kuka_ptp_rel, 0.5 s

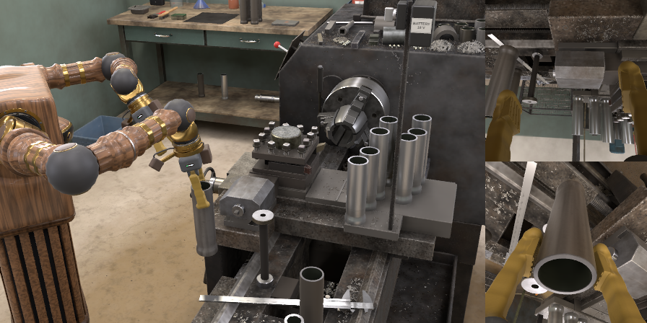R joints 140 75 46 117 -87 -84 60, 413 -403 254, 17 -7 -98, 38 93 0, 49. L joints 90 8 99 110 -117 -74 71, 411 -141 275, 37 -49 -79, 58 78 -21, 100. Torso joints 503. Camera 58 -1534 934, 34 83 -45, 92 -40 -4

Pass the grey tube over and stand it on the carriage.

R: PTP_REL {A1 -2.06, A2 -8.51, A3 3.85, A4 4.45, A5 3.82, A6 2.96, A7 9.50}
R: GRIP(29.3)
L: PTP_REL {A1 -9.03, A2 0.37, A3 -4.28, A4 0.96, A5 -19.42, A6 15.42, A7 -7.65}
SET_torso({t1 0.9})
